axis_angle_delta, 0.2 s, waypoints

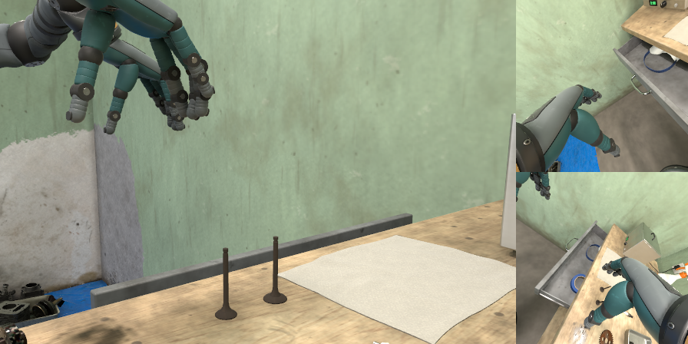R 293 -336 1092, 0 0 -100, 100 0 0, 96, tips 15 -12 123, 21 106 124, 4 106 125, -13 107 122, -28 104 102. L 432 -61 1047, 0 0 -100, -100 0 0, 96, tips 15 12 123, 21 -106 124, 4 -106 125, -13 -107 122, -28 -104 102. Camera 74 -825 1123, 60 78 -18, 80 -60 0

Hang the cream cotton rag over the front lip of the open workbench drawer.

right position: 0.0 0.0 0.0
left position: 0.0 0.0 0.0
